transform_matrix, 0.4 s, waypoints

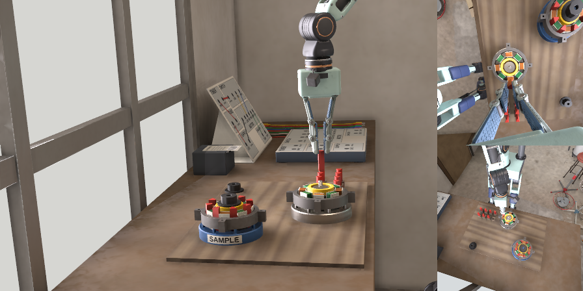R 425 140 174, 0 0 -100, 98 21 0, 13. Base. Camera 272 1652 495, 26 -95 -20, -97 -25 -6
matrix: -0.206 0.979 -0.003 0.425 0.979 0.206 -0.001 0.140 0.000 -0.003 -1.000 0.174; gripper: 0.013
base: 0.000 0.000 0.000

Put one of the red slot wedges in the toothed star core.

matrix: -0.847 0.532 0.000 0.416 0.532 0.847 -0.002 0.178 -0.001 -0.002 -1.000 0.174; gripper: 0.000
